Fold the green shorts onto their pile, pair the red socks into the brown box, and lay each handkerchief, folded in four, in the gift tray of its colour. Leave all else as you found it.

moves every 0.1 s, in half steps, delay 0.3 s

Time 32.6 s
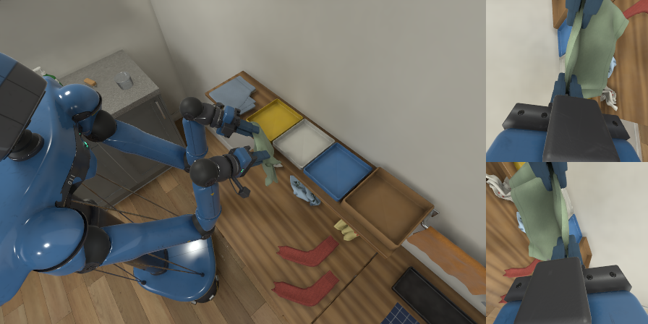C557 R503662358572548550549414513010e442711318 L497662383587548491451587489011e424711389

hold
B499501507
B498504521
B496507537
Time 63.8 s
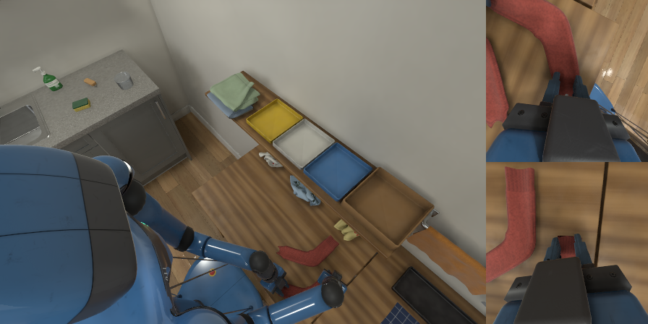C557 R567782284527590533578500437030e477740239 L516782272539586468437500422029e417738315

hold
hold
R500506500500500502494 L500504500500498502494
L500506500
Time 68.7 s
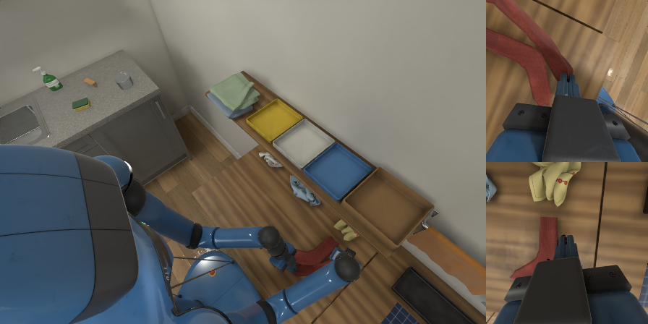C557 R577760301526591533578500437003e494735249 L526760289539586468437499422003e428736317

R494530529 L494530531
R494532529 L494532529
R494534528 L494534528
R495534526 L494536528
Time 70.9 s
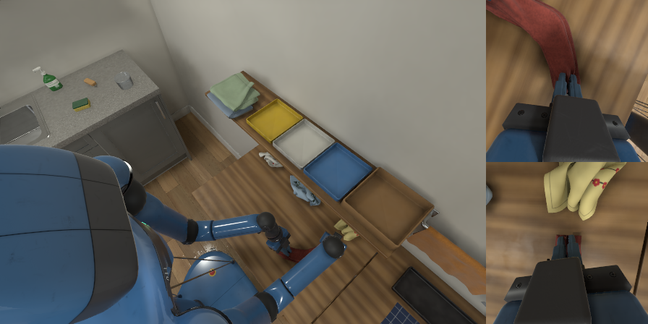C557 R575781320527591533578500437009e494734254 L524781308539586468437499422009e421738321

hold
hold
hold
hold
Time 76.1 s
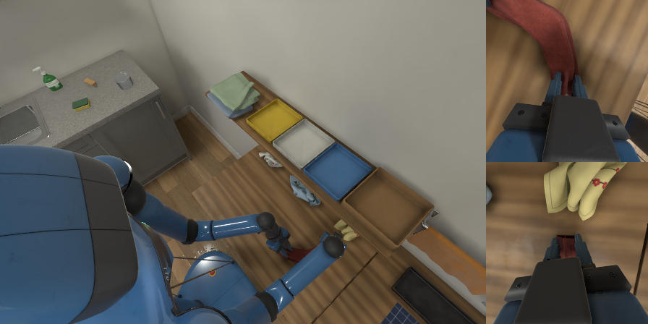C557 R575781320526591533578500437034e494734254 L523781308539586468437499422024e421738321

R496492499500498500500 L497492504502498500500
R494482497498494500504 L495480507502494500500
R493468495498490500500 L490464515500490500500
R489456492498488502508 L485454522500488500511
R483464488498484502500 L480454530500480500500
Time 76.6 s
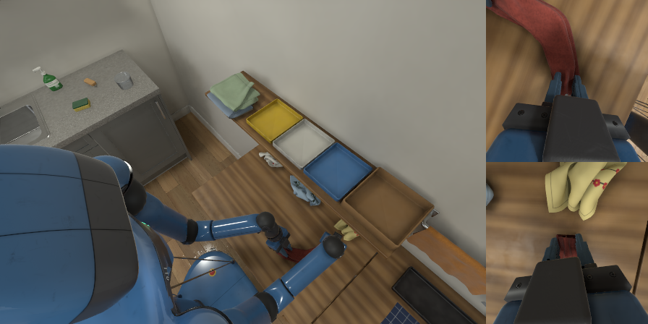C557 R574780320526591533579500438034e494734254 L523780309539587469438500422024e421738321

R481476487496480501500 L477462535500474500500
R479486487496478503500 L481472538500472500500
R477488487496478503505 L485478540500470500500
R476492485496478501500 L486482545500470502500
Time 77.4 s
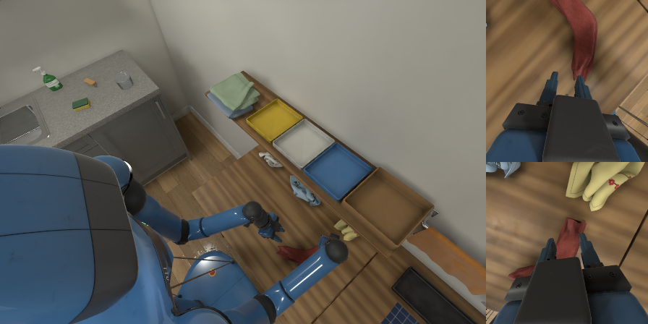C557 R566770315515593534593499462047e493735252 L516765324547587484469499405035e413739322

R474498484496476503500 L493486554500468500500
R474500486496478501500 L493486554500470500500
R474500486496480501504 L493488556500470500500
R474504486496480501500 L494486558502470500500
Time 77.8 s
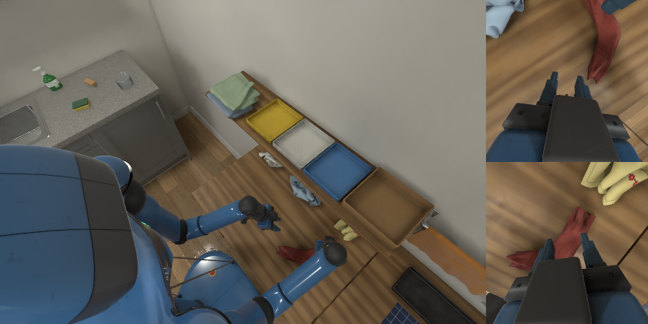C557 R560769312507594532598499479053e492736251 L514762335549587496492500400035e412739322

R473510488496480499500 L496484558502470500500
R473518488496480499500 L498486560500468500500
R475522489498480502500 L498488564500468500500
R475524491498480502500 L500486563500472500500
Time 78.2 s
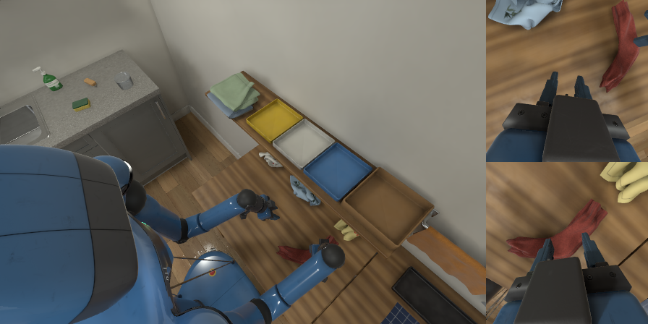C557 R555770309502595530600499495057e490737249 L513760347549587508515500401035e412739323

R477524491498482500503 L504488559500474500500
R483520494498488500500 L504492547502480500500
R489514494498492500500 L502494531502486500500
R494506497 L500496514
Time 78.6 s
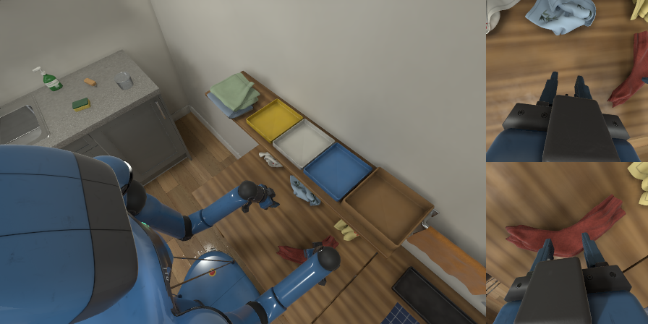C557 R549775306497596528599500511057e486738248 L512757361546587518537499407035e416739325

hold
hold
L500500500
hold
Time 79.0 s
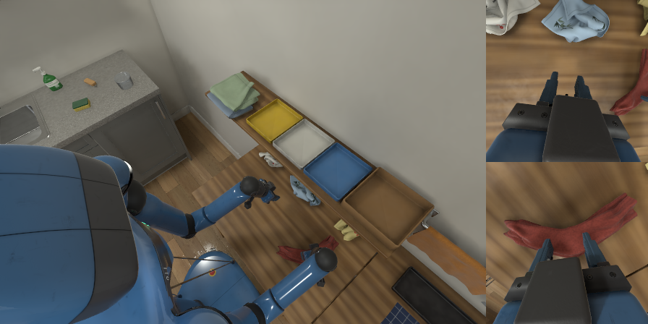C557 R547777306496596527599500516060e484738246 L513756367544587523545500411035e419738327

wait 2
R498506498
R499512496
R499516494
R501516496
R500512498
R500508498
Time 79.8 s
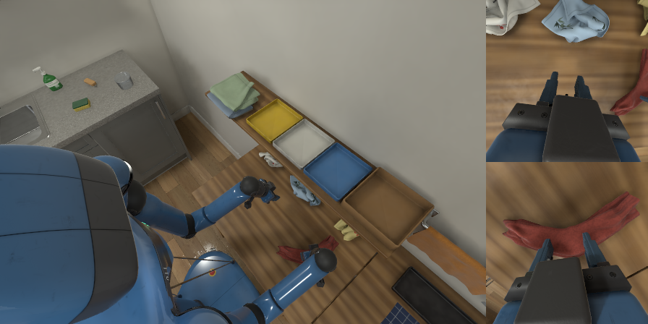C557 R547779305496596527599500516060e484738246 L513756367544587523545500411035e419738327

R500508500
R500508500
R498506500
R498508500500500500493
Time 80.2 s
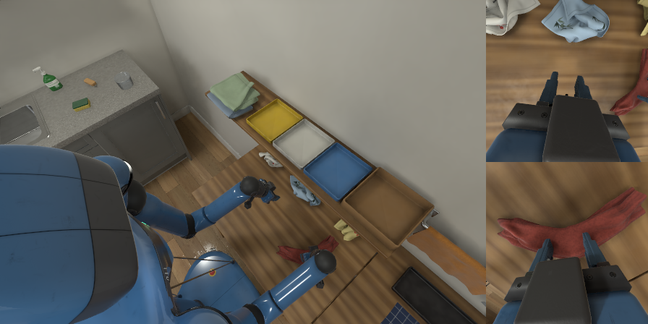C557 R547782304496596527599500515060e483738245 L513756367544587523545500411035e419738327

hold
hold
R500506500500500500504
hold
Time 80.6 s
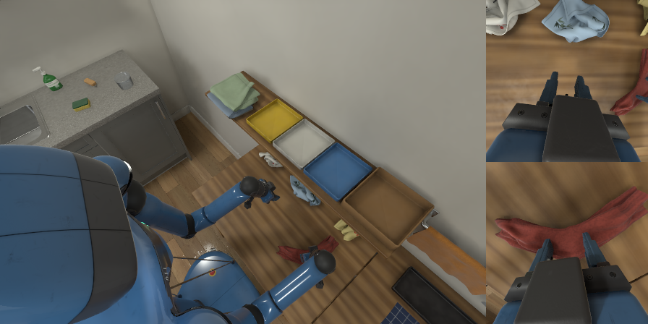C557 R547783305496596527599499515060e483738245 L513756367544587523545500411035e419738327

R500508500
R500508500500500500493
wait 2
R500506500
hold
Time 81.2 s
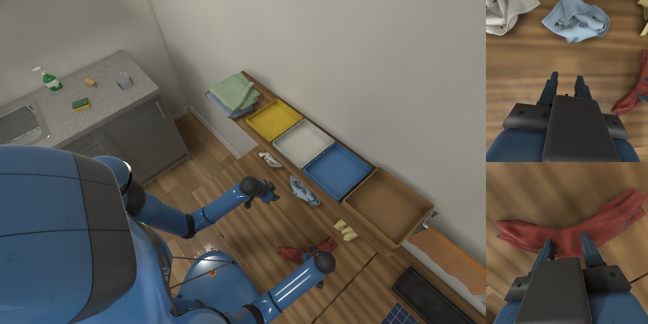C557 R547783305496596527599499515054e483738245 L513756367544587523545500411035e419738327

hold
R500508500500500500493
hold
R498508498500500500493
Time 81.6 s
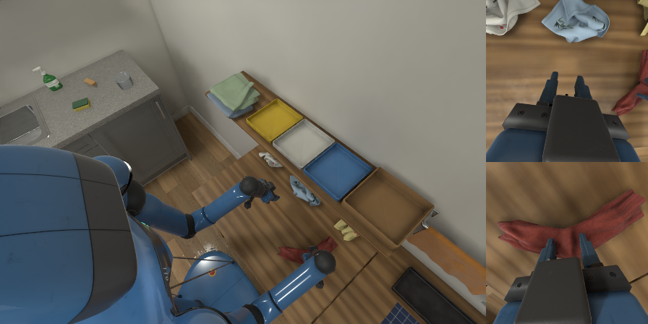C557 R547783305496596527599500515047e483738245 L513756367544587523545500411035e419738327

hold
R500506500500500502493
hold
R500508500
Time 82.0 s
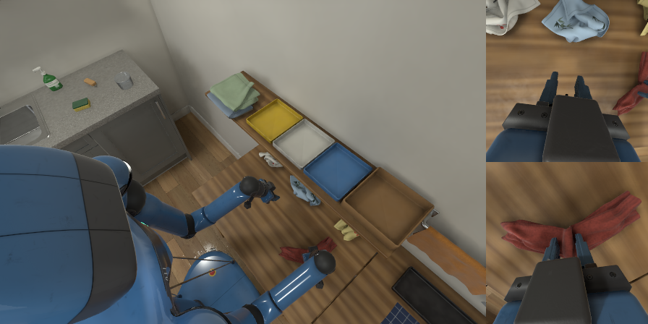C557 R547783304496596527599499515034e483738245 L513756367544587523545500411035e419738327

hold
hold
R500508500500500500497
R500508498500500500504
R498508498500500500505
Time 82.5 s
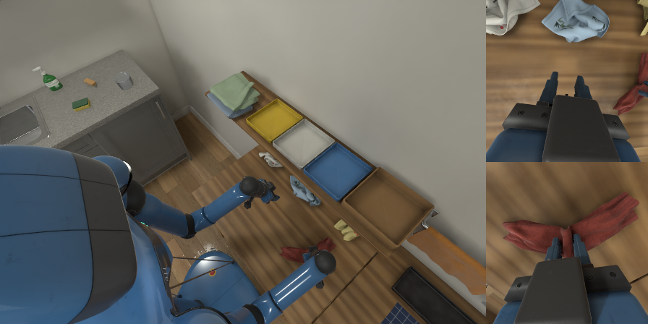C557 R547783305496596527599500515027e483738245 L513756367544587523545500411035e419738327

hold
R500508500498500500490
R500508500498500500493
hold
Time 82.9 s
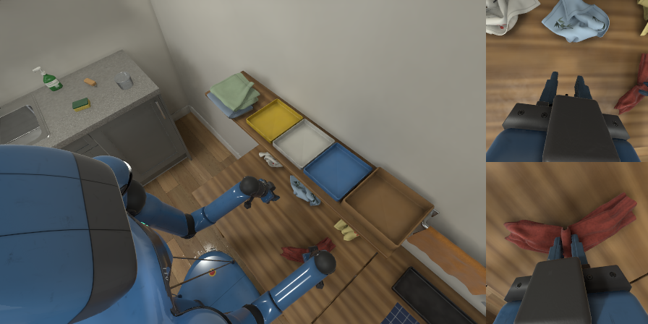C557 R547783305496596528599499515020e483738245 L513756367544587523545500411035e419738327

R498506500500500502497
hold
R500508500
hold
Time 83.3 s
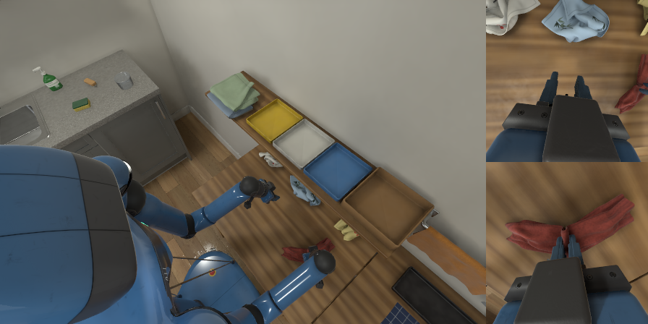C557 R547783305497596527599499515013e483738245 L513756367544587523545500411035e419738327

hold
hold
hold
hold
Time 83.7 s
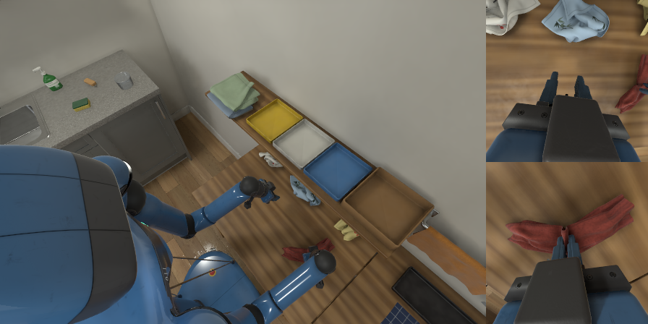C557 R547783305496596527599500515009e483738245 L513756367544587523545500411035e419738327

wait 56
R498492500504498503500
R496482497507496505500
R496464497511496509500
R494444499514494514500
R494430499516492514500
R496424497519492511500
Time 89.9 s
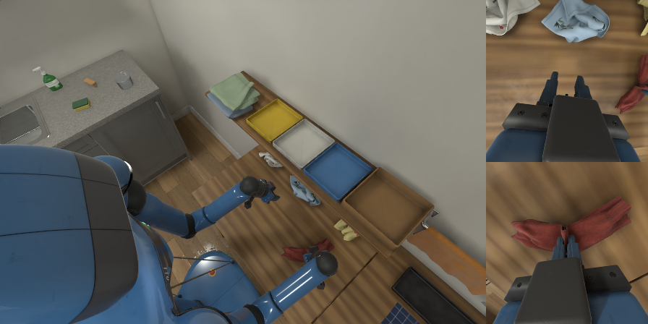C557 R546780304493595530598502517009e483738245 L513756367544587523545500411035e419738327

R504424499519494494500
R508428497517496480500
R513428496516496472500
R519426494516496470500
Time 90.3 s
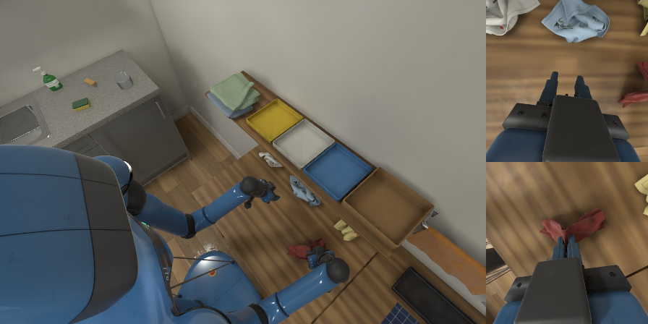C557 R546764304484589542597506523009e487738246 L513756367544587523545500411035e419738327

R523426493516498472500
R523426493516498472500
R521426493516496472500
R519424492514496470500
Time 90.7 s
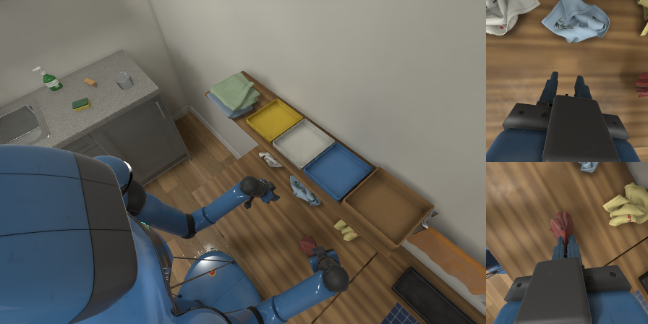C557 R549748303502585552595483525008e485738244 L513756367544587523545500411035e419738327

R519424494510498469500
R519426494504498470500
R521426495500496470500
R523426497500496472500
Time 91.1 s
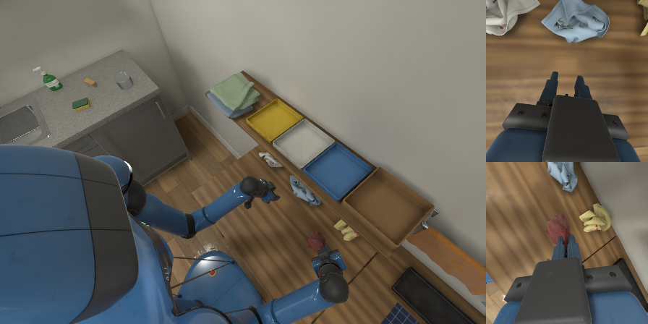C557 R554731301518577561588460524008e486738243 L513756367544587523545500411035e419738327

R525426497500498472500
R525426497500498470500
R522426501500498470500
R522424501500498472500
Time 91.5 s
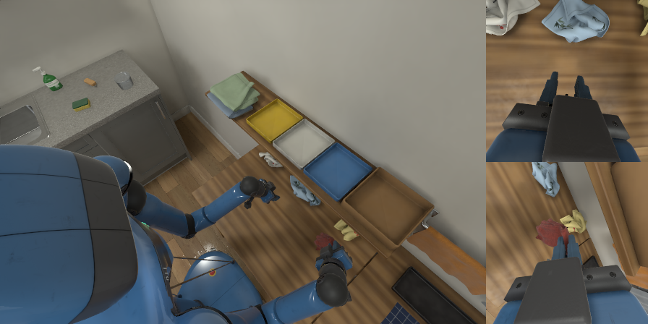C557 R559715300533570563576441526008e492737245 L513756367544587523545500411035e419738327

R524424503500496470500
R526424503500496470500
R524424505500498472500
R521426509499500476500
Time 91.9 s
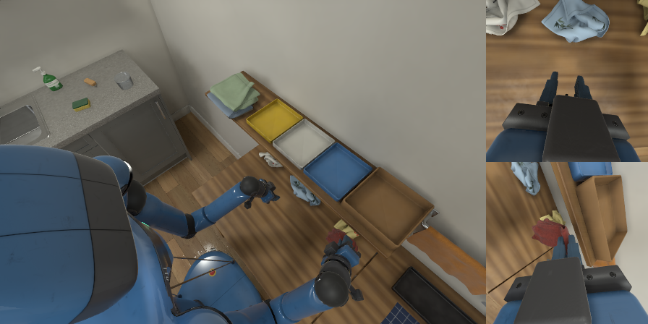C557 R564698300547561563561425527008e500733249 L513756367544587523545500411035e419738327

R523428513500500482500
R526428516502500488500
R530430518501500490500
R530432520501500492500
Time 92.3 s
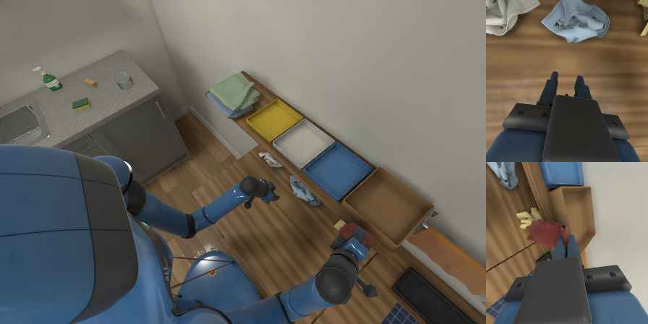C557 R569682302558551564544415529008e510728254 L513756367544587523545500411035e419738327

R531436522501500492500
R535438525501502492500
R533442524501502492500
R529448522501500492500
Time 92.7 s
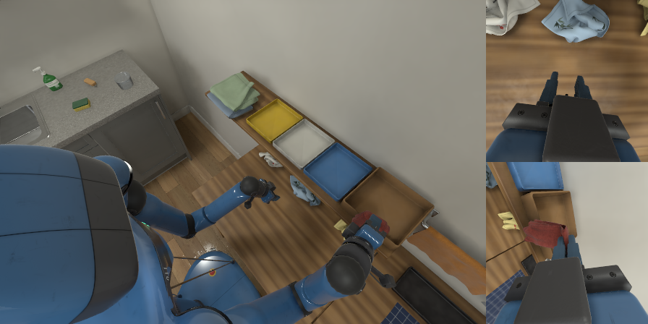C557 R576667306561547564538412528008e523718260 L513756367544587523545500411035e419738327

R522462517501500494500
R515474510
R507486505
R502496502500500498500
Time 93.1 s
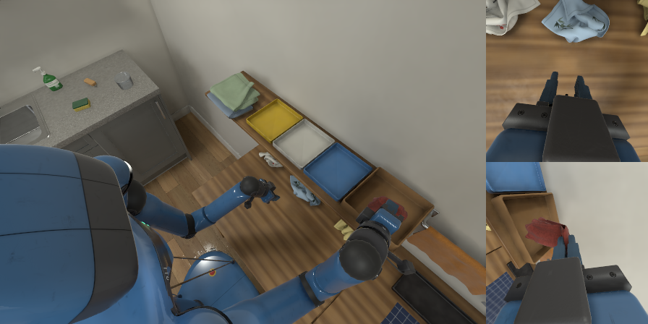C557 R583655311564543564534410527008e531709266 L513756367544587523545500411035e419738327

R498498500
hold
hold
hold
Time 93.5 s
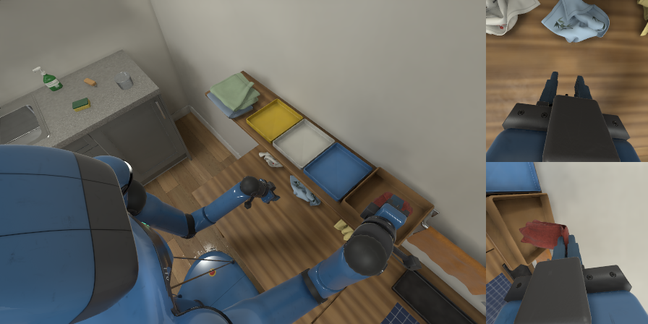C557 R584653312564542564533409527008e533706268 L513756367544587523545500411035e419738327

hold
hold
hold
hold
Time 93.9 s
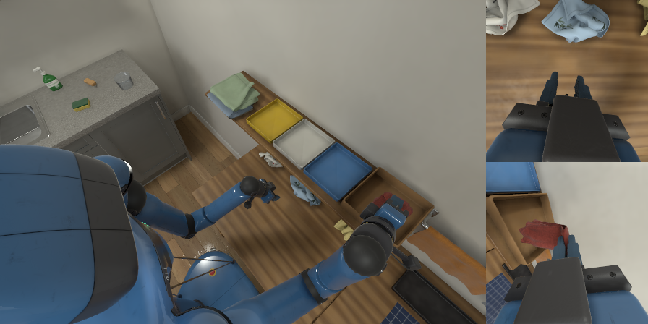C557 R584652312564542564532409527008e533706268 L513756367544587523545500411035e419738327

hold
hold
hold
hold
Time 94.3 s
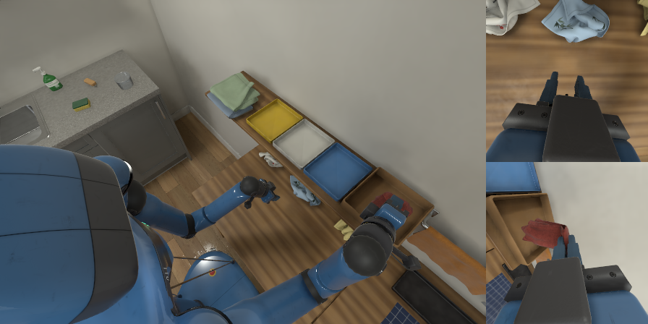C557 R584652312564542564532409527008e533706268 L513756367544587523545500411035e419738327

hold
hold
hold
hold
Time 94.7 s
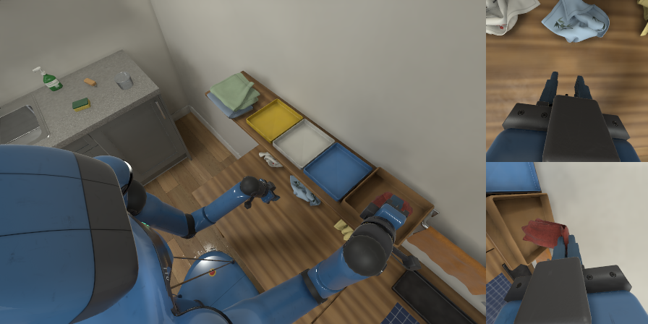C557 R584652312564542564532409527008e533706268 L513756367544587523545500411035e419738327

hold
R505500505
R513500510500502502500
R520502517497502504500
